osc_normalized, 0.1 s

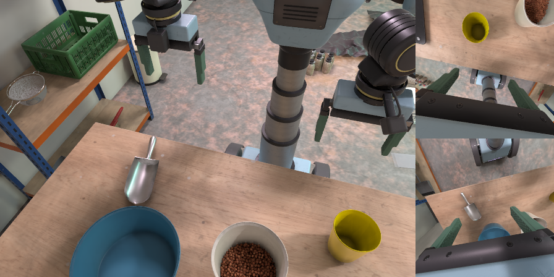R 436 -215 320, 0 0 -100, 0 100 0, 110. L 460 159 247, 0 0 -100, 0 -100 0, 110. Camera 880 48 684, -60 -27 -75, -34 94 -7

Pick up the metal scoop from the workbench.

[0.000, 0.000, 0.000, 0.000, -0.001, 0.000, -1.00, 0.000, 0.000, 0.000, -0.001, 0.000, 0.000, -1.00]
